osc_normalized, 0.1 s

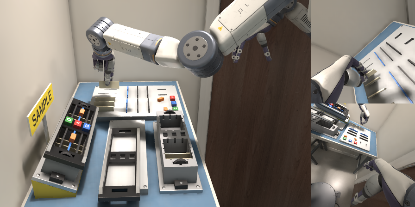R 332 44 138, -20 3 -98, 71 69 -13, 96, tips 15 -12 123, 21 106 124, 4 106 125, -13 107 122, -28 104 102. L 562 524 77, 5 8 -100, -86 51 0, 0, tips 15 -40 125, 23 -53 126, 6 -54 125, -10 -43 56, -22 -42 51. Base. Camera -352 943 470, 74 -51 -44, -56 -83 1

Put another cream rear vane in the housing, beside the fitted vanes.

[0.000, 0.000, 0.000, 0.000, 0.000, 0.000, -1.00, 0.000, 0.000, 0.000, 0.000, 0.000, 0.000, 0.000, 0.000, 0.000, 0.000, 0.000, 0.000, 0.000, 0.000, 0.000, 0.000, 0.000, 0.000, 0.000, 0.000, 0.000, 0.99, 0.000, 0.000, 0.000, 0.000, 0.000, 0.000, 0.000, 0.000, 0.000, 0.000, 0.000, 0.000, 0.000, 0.000, 0.000, 0.000, 0.000, 0.000]
